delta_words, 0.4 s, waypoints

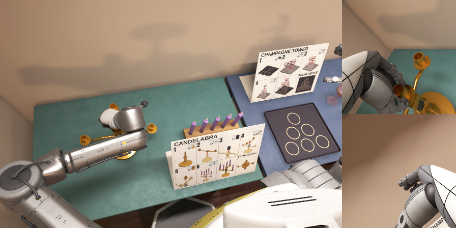R 596 565 496, -86 11 49, 44 -30 85, 104, tips 9 -10 133, 25 112 135, 7 113 135, -11 113 131. L -169 869 380, 1 100 1, 89 0 -45, 22, tips 15 -30 134, 26 -68 135, 7 -70 135, -11 -44 70. Base. Camera 1123, 6 89 45, 100 -7 0

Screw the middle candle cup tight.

R left 1 up 1 near 1 tipaway 0 L near 1 cw 45 close 16t501488497i500504499m500505498r500500496 B500500500
